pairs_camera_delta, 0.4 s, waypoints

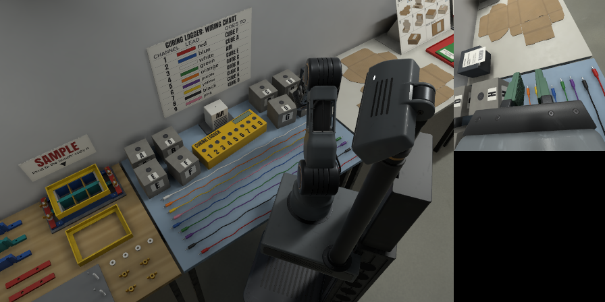R 435 -212 1495, 74 -6 67, 50 72 -49, 23. Base. Camera 1242, -4 -62 -78

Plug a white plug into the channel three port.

position x=-15 y=+11 z=+78 rotation rx=-3.4 ry=-9.9 rz=-18.8 grip=+3 | base forward=+0 left=+0 turn_left=+0.0
